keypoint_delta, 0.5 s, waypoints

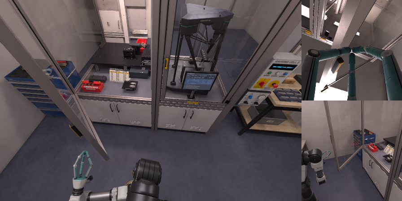R -432 856 290, 7 -45 89, -100 -7 4, 3, tips 0 -8 200, 7 4 200, -7 4 199. Base. Head -80 49. Camera 1293, 0 75 66, 100 0 0

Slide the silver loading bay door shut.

R518491562513527509504526512t500500500i500500500m500500500 B500500500 E501500
